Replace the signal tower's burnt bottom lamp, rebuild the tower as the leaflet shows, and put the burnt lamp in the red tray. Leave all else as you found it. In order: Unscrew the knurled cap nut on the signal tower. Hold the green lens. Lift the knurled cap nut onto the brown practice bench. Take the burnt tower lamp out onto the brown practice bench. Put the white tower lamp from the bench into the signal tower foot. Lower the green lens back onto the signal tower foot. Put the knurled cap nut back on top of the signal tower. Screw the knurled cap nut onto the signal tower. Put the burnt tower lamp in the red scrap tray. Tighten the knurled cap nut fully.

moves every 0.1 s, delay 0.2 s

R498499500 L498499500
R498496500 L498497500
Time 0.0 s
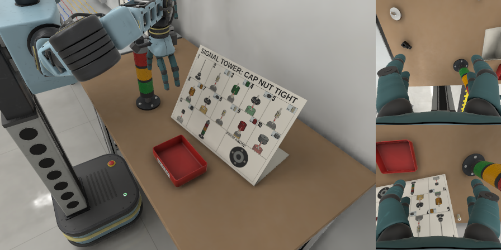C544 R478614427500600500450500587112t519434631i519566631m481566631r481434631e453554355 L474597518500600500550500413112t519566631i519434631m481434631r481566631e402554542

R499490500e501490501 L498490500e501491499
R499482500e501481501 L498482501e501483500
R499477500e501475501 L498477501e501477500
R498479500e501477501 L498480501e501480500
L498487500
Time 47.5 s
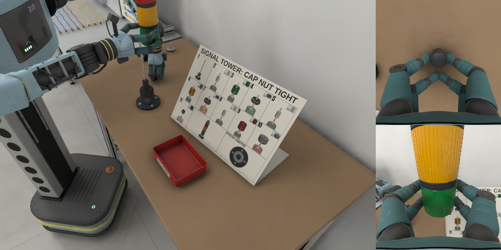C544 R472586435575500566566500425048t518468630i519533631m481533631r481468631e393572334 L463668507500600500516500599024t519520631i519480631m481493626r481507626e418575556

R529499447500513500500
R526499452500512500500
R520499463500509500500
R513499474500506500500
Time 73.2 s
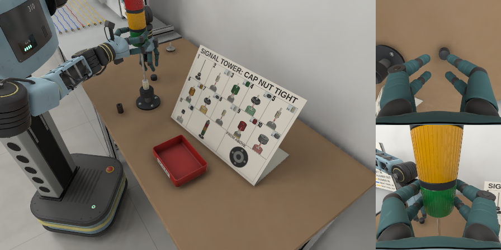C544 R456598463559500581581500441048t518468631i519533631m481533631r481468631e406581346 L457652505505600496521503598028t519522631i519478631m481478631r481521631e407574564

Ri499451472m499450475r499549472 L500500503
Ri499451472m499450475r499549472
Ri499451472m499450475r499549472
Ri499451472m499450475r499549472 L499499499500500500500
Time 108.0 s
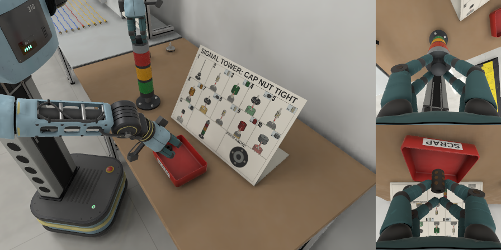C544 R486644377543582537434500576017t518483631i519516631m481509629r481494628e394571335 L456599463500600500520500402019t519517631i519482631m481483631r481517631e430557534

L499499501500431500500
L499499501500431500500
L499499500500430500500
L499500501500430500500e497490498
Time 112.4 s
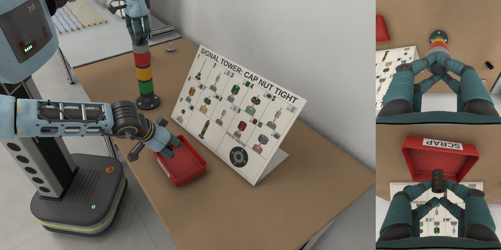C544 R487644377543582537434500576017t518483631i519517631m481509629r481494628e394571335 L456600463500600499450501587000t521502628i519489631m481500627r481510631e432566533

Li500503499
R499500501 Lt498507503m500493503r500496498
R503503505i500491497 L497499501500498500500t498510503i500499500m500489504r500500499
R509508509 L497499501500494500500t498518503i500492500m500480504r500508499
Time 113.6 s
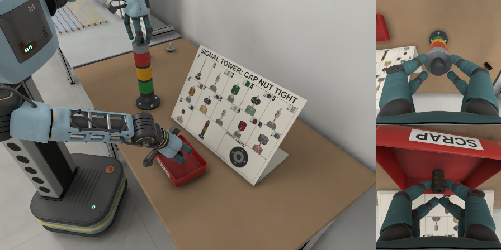C544 R494659383543582538434500575017t518483631i519517631m481509629r481494628e403580343 L456599463500600499445501583037t518527631i519474632m481472631r481526631e432565533

R499504500t500501500i500498499m500499500 L500495500m500501500
Rt500499500i500501500m500501500r500499500 L500489500
Rt500497500i500503500m500503500r500497500 L499480500
Rt500495500i500505500m500506500r500494500 L498474501e498484496
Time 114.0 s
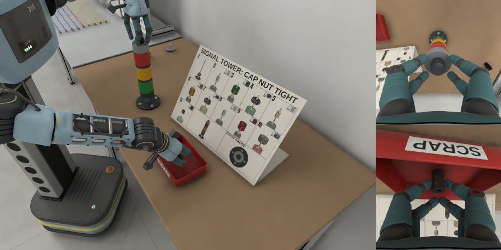C544 R494662383543582538434500575019t518482631i519517631m481509629r481494628e404583344 L456598463500600499445501583036t518526631i519474632m481474631r481526631e432564533

Rt500493500i500507500m500511502r500487502 L498474501e497481496
Rt500496500i500504500m500511502r500487502 L499479502t500504500i500496500m500496500r500504500e496482498
Rt500499500r500489502 L499486507500497500500
Rm500505501 L498493516500494500500
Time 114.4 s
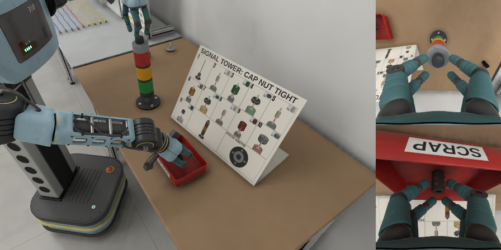C544 R494662383543582538434500575029t518477631i519522631m481516630r481486629e404583344 L456591463500600499445501583037t518526631i519474632m481474631r481526631e431560532

Rr500496501 L496497531500488500500
L495498545500483500500
Rm500501500 L494498555500479500500
Rm500501500 L493498560501477500500
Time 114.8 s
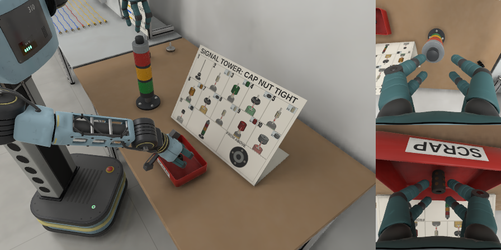C544 R494662383543582538434500575030t518477631i519523631m481522631r481478631e404583344 L455589469500600499438501579044t518530631i519470632m481470631r481529631e429558535

L493499561501477500500
L493499558501478500500
R499499500 L494499547501482500500e474505529
L495499535501486501500
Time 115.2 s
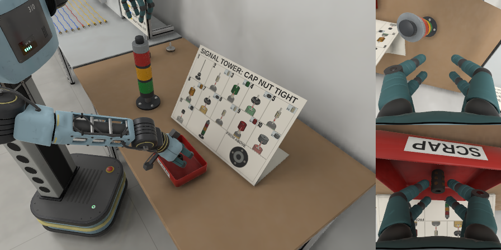C544 R494662384543582538434500575030t518477631i519523631m481523631r481477631e404583344 L454588487501600499421501561044t518530631i519470632m481470631r481530631e421561549

L497499520
hold
hold
hold
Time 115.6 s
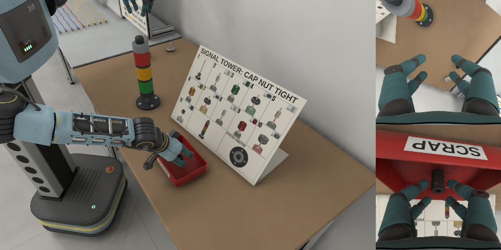C544 R494662384543582538434500575030t518477631i519523631m481523631r481477631e404583344 L453588498500600499413501549044t518530631i519470632m481470631r481530631e414562558

hold
hold
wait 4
R498493500t500493500i500507500m500507500r500492500
R498485500e501490499
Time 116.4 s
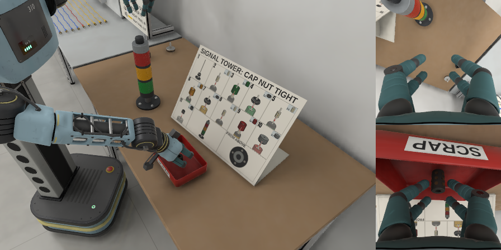C544 R494662383543582538434500575030t518477631i519523631m481523631r481477631e404583344 L453588499500600500413500548044t518530631i519470632m481470631r481530631e414562558

R498471500i500506500e498481496
R497459499r500497500
R494449495
R489445491m500501500
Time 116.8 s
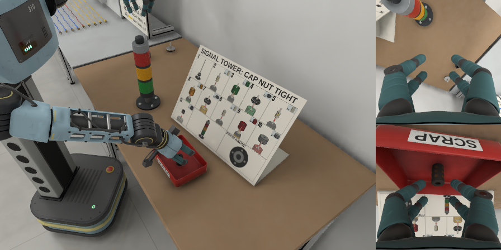C544 R494655383543582538434500575043t518470631i519530631m481529631r481470631e403578342 L453588499500600500413500548044t518530631i519470632m481470631r481530631e414562558

R483446486
R480451484e476478482
R482462486
R486473489
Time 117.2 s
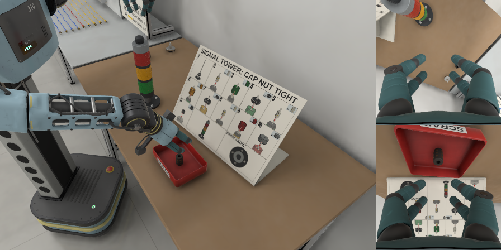C544 R490640380544582537435500576044t518470631i519530631m481530631r481470631e398571338 L453588499500600500413500548044t518530631i519470632m481470631r481530631e414562558

R492485494
hold
hold
R499498500
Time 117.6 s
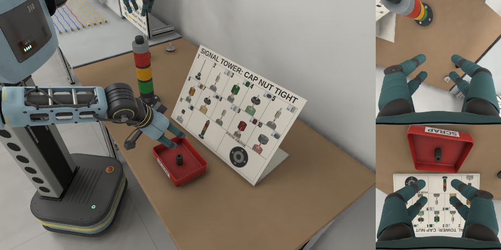C544 R486631377543582538434500575044t518470631i519530631m481530631r481470631e392567334 L453588499500600500413500548044t518530631i519470632m481470631r481530631e414562558

hold
hold
hold
hold
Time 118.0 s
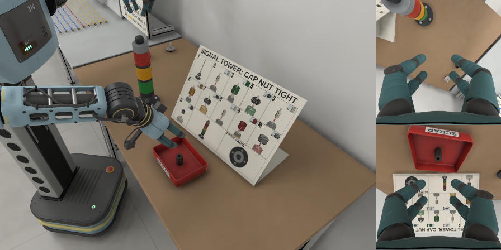C544 R486631377543582538434500575044t518470631i519530631m481530631r481470631e391567333 L453588499500600500413500548044t518530631i519470632m481470631r481530631e414562558

hold
hold
hold
hold
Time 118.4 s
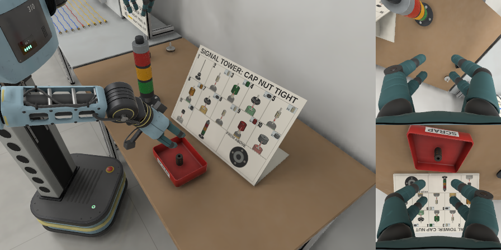C544 R486631377543582538434500575044t518470631i519530631m481530631r481470631e391567333 L453588499500600500413500548044t518530631i519470632m481470631r481530631e414562558

done
